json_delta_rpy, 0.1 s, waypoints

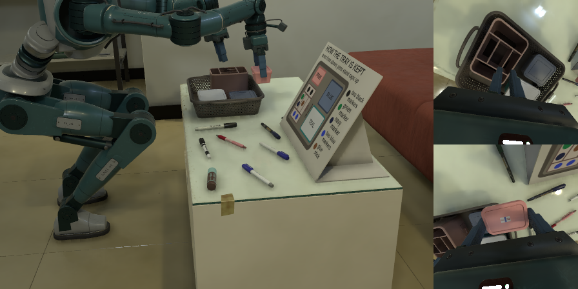R 585 -217 566, 10 -2 -99, -12 -99 0, 85. L 514 25 560, 23 -6 -97, 22 -97 11, 16. Base. Camera 98 -1791 988, 19 90 -38, 97 -22 -4

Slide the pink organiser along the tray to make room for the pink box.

{"right": {"position": {"x": 0.1, "y": -0.1, "z": -0.2}, "rotation": {"roll": 0.2, "pitch": 0.1, "yaw": -0.3}, "grip": 0.69}, "left": {"position": {"x": 4.4, "y": 7.6, "z": -2.9}, "rotation": {"roll": 1.7, "pitch": -2.2, "yaw": -4.1}}, "base": {"forward": 0.3, "left": -0.4, "turn_left": 0.0}}
